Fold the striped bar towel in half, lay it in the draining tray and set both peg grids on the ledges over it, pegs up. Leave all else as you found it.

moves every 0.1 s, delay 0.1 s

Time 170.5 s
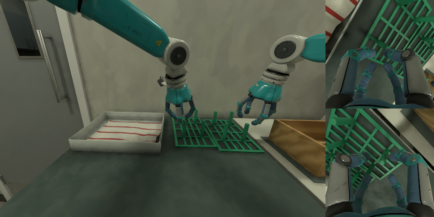C520 R577545352489597521483519403050t500468624i532500623m500532623r469500623e611492274 L516545353519593530518467593025t500520623i519500623m500481623r481500623e450466300 E506520

L506500506501512504500t500503500i504500500m500496500r496500500
L506500506501512504500t500507500i508500500m500492500r492500500
L506500505502511504500t500503500i504500500m500496500r496500500
L504500504501509504500t500505500i506500500m500494500r494500500
L503500502501508503500t500504500
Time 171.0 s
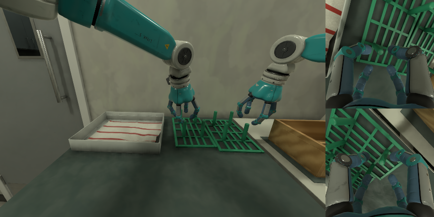C520 R577545352489597521483519403050t500468624i532500623m500532623r469500623e611492274 L519546357518594529540466585044t500529623i529500623m500472623r471500623e455472299 E506520

L502500501501506502500
L501499501501504501500
L501499500500502501500
hold
hold
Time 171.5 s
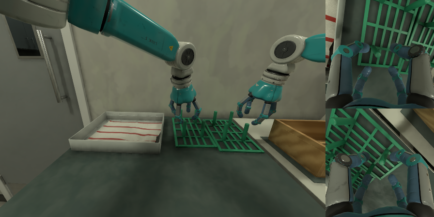C520 R577544352489597521483519403050t500468624i532500623m500532623r469500623e611492274 L520546358517595528550468580051t500532623i532500623m500468623r468500623e458475297 E506520

hold
L499500499t500499500i499500500r501500500
L499502500t500495499i493500499m500506499r506500499
L500505500t500497500i498500500m500502500r502500500
L501506499t500496499i494500499m500506499r506500499
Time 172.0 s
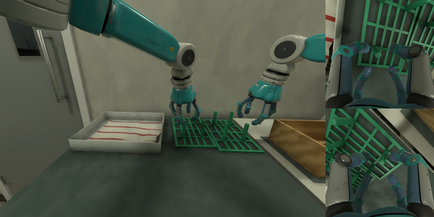C520 R577544352489597521483519403050t500468624i532500623m500532623r469500623e611492274 L520547358517595527550468581049t500531623i531500623m500469623r469500623e459475297 E506520

L500507499t500499500i499500500m500501500r501500500
L500508499t500496499i494500499m500505499r506500499
L500509499t500499501i500500501m500501501r501500501
L500510499t500497499i495500499m500504499r505500499
L500510500t500499501i500500501m500501501r500500501
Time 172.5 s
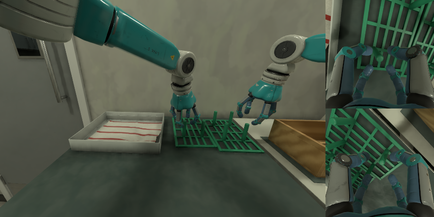C520 R577545352489597521483519403050t500468624i532500623m500532623r469500623e611492274 L520552358517595527550468581039t500526623i525500623m500474622r474500622e460479297 E506520

L500510500t500497499i494500499m500504499r505500499
L499508499t500499501i500500501m500501501r500500501
L499507499t500497499i495500498m500505499r505500498
L499505500t500499501i501500501m500500501r499500501
L500504499
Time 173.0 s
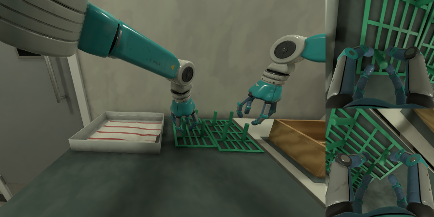C520 R577545352489597521483519403050t500468624i532500623m500532623r469500623e611492274 L520558358517595527550468581034t500524623i522500623m500477622r477500623e462484295 E506520

Lr498500501
L500499499i501500500
Lt500495500i495500500m500504500r504500500
Lm500505500r505500500
Lm500505500r505500500
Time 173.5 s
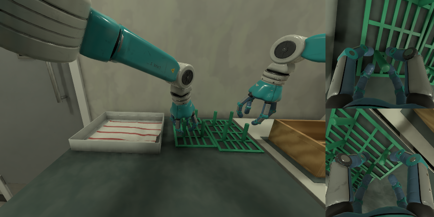C520 R577545352489597521483519403050t500468624i532500623m500532623r469500623e611492274 L520559359517595527550468581032t500522624i523500623m500477623r477500623e462485295 E506520

Lt500495498i494500498m500506498r506500498
Lt500496500i496500500m500503500r503500500
Lt500495500i495500500m500504500r504500500
Li496500501m500503501r503500501
Lt500499500i495500500m500504500r504500500
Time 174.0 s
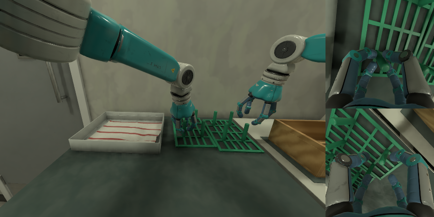C520 R577545352489597521483519403050t500468624i532500623m500532623r469500623e611492274 L520559358517595527550468581018t500515623i515500623m500484623r484500623e462485295 E506520

Lt500501500i494500500m500505500r505500500
Li498500500m500505500r505500500
Li499500499m500505500r505500500
Lt500496498i493500496m500504497r505500497
Lt500490495i485500492m500511493r512500493
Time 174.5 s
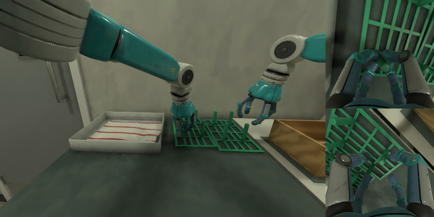C520 R577544352489597521483519403050t500468624i532500623m500532623r469500623e611492274 L520559358517595527550468581014t500516624i513500624m500489624r488500624e462485295 E506520

Lt500488494i481500490m500515490r515500490
Lm500514492
hold
Li483500491
Lm500513493
L500497499r514500492
L500496499
